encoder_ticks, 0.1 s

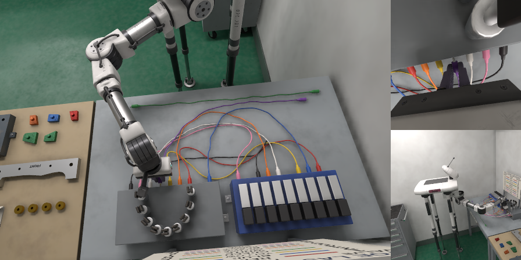R joints 55 86 -88 92 82 -85 26, 814 -79 51, 14 2 -99, 19 -98 0, 13. Torso joints 604. Base. Camera 945 106 824, -38 -10 -92, -10 99 -6
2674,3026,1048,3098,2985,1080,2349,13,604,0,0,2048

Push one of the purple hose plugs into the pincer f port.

2668,3026,1049,3088,2985,1080,2345,0,604,0,0,2048
